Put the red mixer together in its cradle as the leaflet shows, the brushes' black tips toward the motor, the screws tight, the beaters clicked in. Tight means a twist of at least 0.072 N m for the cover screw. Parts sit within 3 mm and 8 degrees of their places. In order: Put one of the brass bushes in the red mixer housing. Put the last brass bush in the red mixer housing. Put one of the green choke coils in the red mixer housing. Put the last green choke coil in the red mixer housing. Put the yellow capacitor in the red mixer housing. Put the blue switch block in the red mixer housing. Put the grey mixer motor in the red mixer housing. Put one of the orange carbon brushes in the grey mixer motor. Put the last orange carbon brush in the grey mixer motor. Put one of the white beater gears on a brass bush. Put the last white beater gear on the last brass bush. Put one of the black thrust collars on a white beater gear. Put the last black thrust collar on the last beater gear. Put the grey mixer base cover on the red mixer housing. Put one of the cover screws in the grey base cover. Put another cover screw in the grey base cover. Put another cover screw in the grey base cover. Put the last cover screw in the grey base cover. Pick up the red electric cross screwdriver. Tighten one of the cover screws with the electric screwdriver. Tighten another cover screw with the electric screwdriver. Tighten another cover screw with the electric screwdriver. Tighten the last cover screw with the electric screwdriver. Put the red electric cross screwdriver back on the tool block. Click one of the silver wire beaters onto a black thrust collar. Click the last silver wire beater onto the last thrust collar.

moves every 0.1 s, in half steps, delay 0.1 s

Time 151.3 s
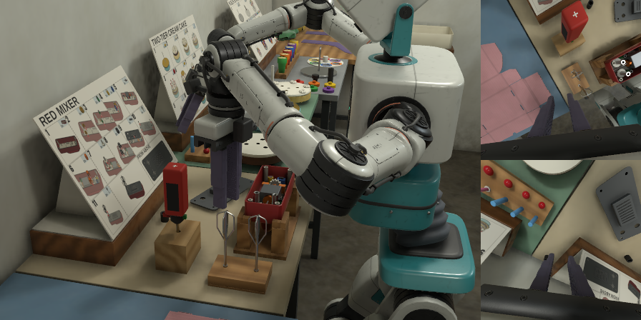C524 R453646633455589490522500402032e552570666 L495624487500600500555500583030e533581427

R387536517499498514500
R390544513498498513497
R404554508498498511500
R425564502498500509500
R449566499498500509500
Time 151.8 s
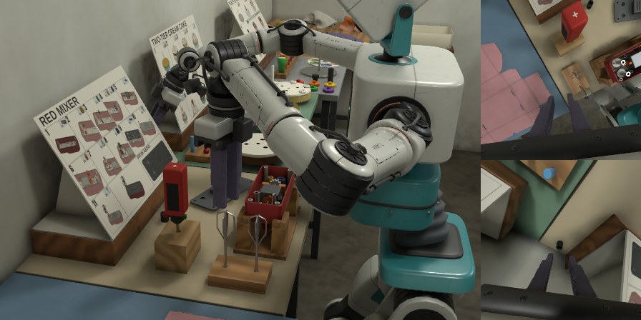C524 R427659638448585487524500403033e536588653 L495624487500600500555500583030e533581427

R471556497
R487538496
R497518494
R499504496
hold
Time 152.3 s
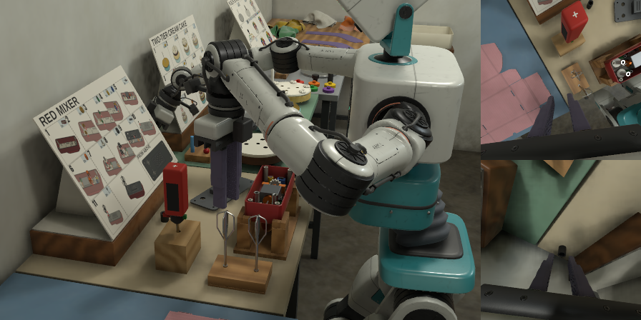C524 R424668638446583487524500403033e533595649 L495624487500600500555500583030e533581427

hold
R498510498
R498518498
R499526496
R500526498
R500522500
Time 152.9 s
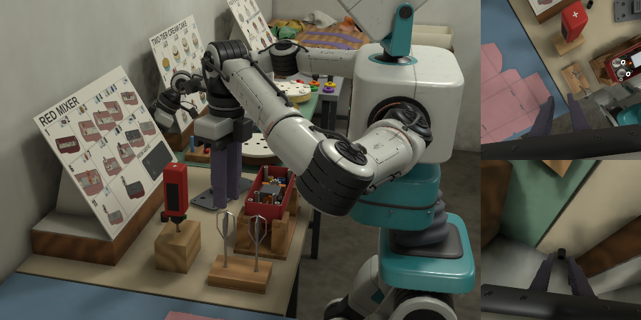C524 R423672637446583487524500403033e533598648 L495624487500600500555500583030e533581427

R500516500
hold
hold
R500500500500500502467
hold
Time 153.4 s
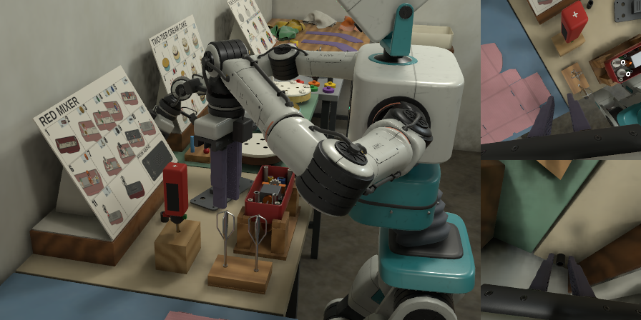C524 R423675637446583487524500403033e533600648 L495624487500600500555500583030e533581427

R500500502500500500500
hold
hold
hold
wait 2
R504482499
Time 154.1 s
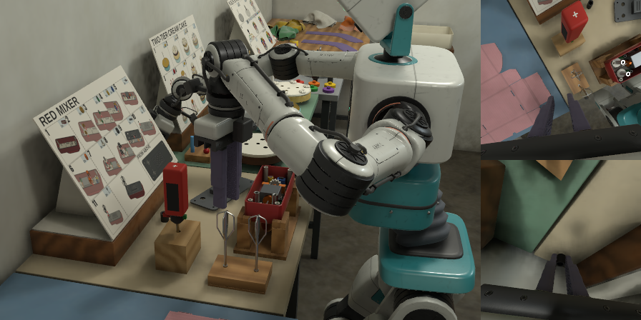C524 R423675637446583487524500403020e533600648 L495624487500600500555500583030e533581427

R512464500500498500500
R536456499500496500500
R566464496500492498500
R595470494500488498500e572440578
R614476489498484498500e582448578
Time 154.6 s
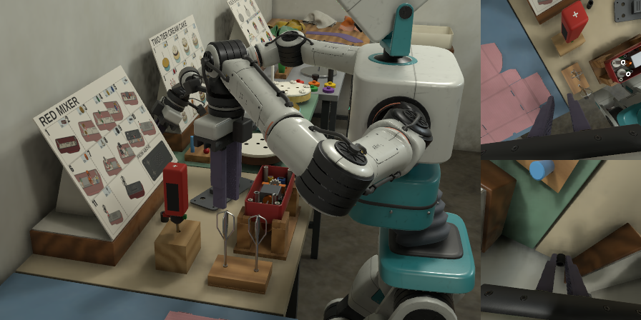C524 R431667637446583486526501404020e539591658 L495624487500600500555500583030e533581427

R623482481498480498500e587462571
R624488477500478498500e587474561
R620490467500476498500e583480550
R618492455499476496500
R609494439499474496500e563510533
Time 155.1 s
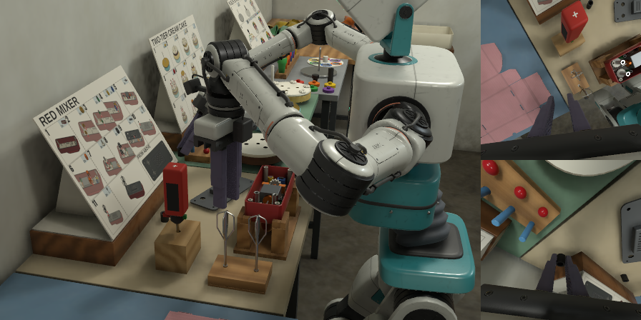C524 R466662631449582475545501411020e566580678 L495624487500600500555500583030e533581427

R595496423500474498500e543518522
R574500405500474498500e509504504
R551500391500474498500e473492487
R528502381500474498500e444490472
R509504376500476500500e425490459
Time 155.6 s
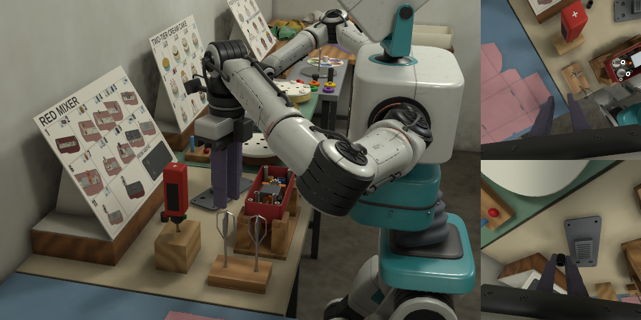C524 R485661610456583465563500422020e569581679 L495624487500600500555500583030e533581427

R495504375498476500500e414490445
R485506377498478500500
R477506380498482500500
R475506387500486500500
R476506407500488500500
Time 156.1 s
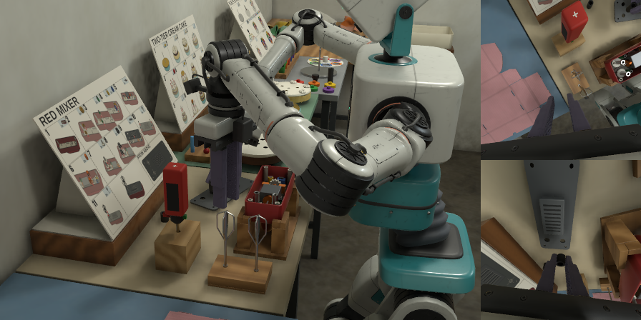C524 R483663573466583456578500438020e542580659 L495624487500600500555500583030e533581427

R478508429498492502500e457504447
R486514456498496502500
R492518479
R497512493
hold
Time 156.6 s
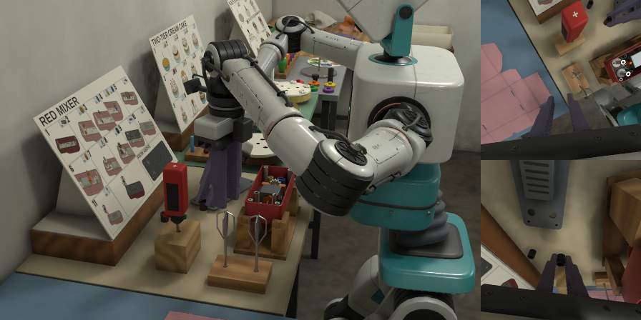C524 R480666559468583455581500442020e535581651 L495624487500600500555500583030e533581427

hold
hold
R500502502
hold
R500506502
R498508500
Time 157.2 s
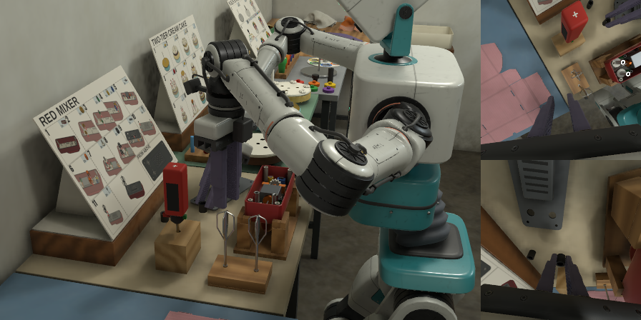C524 R479666559467583455581500442020e535582650 L495624487500600500555500583030e533581427

R498510500
R500510500
R500510500
R500510500
R500510500
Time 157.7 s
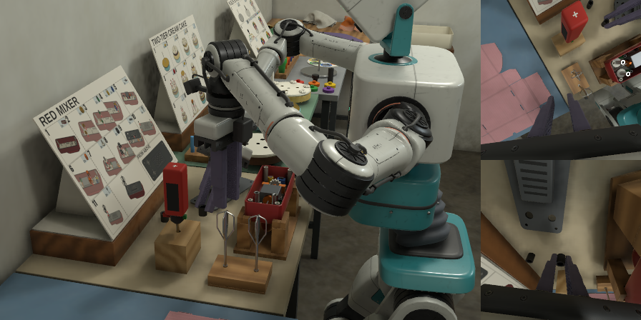C524 R479669559467583455581500442020e534583650 L495624487500600500555500583030e533581427

R500510500
R500510500
R500510498
R500512498
R500512500
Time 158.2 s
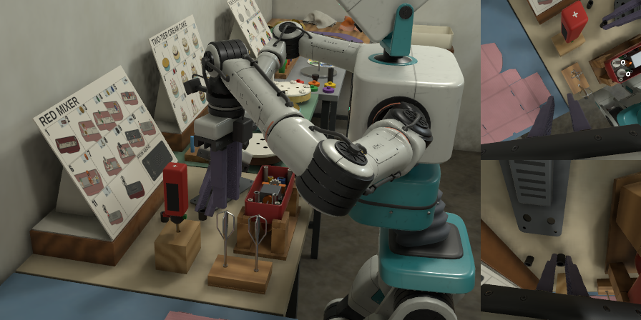C524 R479672559467583455581500442020e534585650 L495624487500600500555500583030e533581427

R500510500
R500510500
R502510500
R500510502
hold
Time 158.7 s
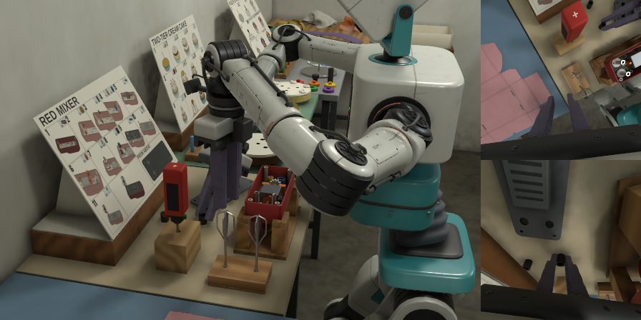C524 R479675559467583455581500442020e534587649 L495624487500600500555500583030e533581427

R500504500
hold
hold
R500500500
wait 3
R500500500500500500514
R500500500500500500513
hold
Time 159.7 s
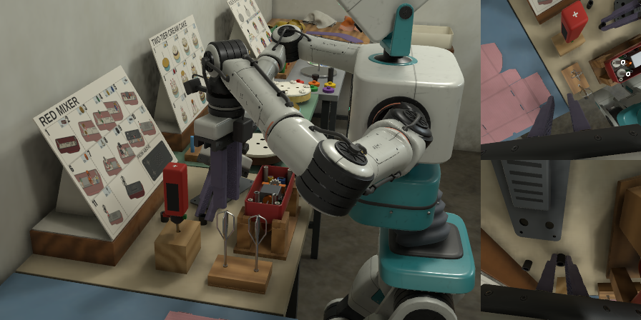C524 R479675559467583455581500442020e534587649 L495624487500600500555500583030e533581427

hold
hold
hold
R500496500
R500484502505500495500
R501474504514500489506
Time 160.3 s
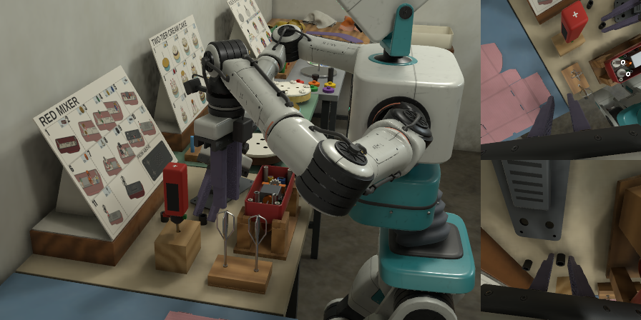C524 R479674559469584456581500442033e533586649 L495624487500600500555500583030e533581427

R503474506529498480500
R505476507538498475507
R505478503534500475500
R504486499525500481500
R502502500514500489500
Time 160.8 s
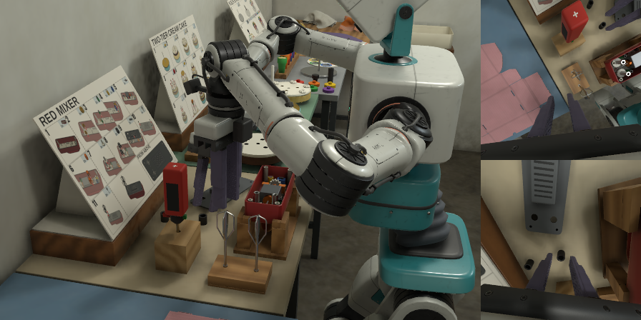C524 R480668560487597480582500442040e528578634 L495624487500600500555500583030e533581427

R498510498
R498508500502500500500
hold
hold
R500514498
